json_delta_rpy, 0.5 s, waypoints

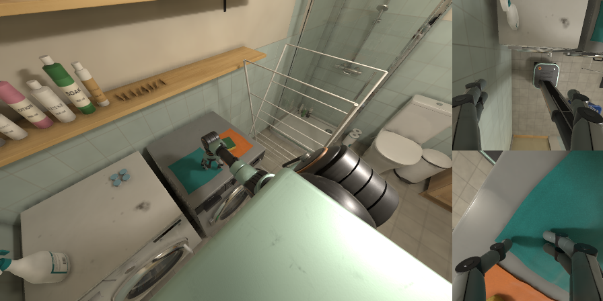R 521 -323 30, 3 1 -100, 72 69 3, 49, tips 0 -33 145, 12 33 147, -12 33 146. L 314 327 506, 0 0 -100, 0 -100 0, 126, tips 0 75 145, 12 -74 147, -12 -74 147. Camera 109 -51 783, 46 -43 -78, -68 -74 0

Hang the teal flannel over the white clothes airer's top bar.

{"right": {"position": {"x": -0.8, "y": -0.4, "z": -16.3}, "rotation": {"roll": -0.1, "pitch": 0.0, "yaw": 0.0}, "thumb": {"thumb_x": 0.0, "thumb_y": -0.3, "thumb_z": 0.0}, "index": {"index_x": 0.0, "index_y": 0.1, "index_z": 0.0}, "middle": {"middle_x": 0.0, "middle_y": 0.4, "middle_z": 0.0}}, "left": {"position": {"x": -0.6, "y": 0.5, "z": 0.0}}}
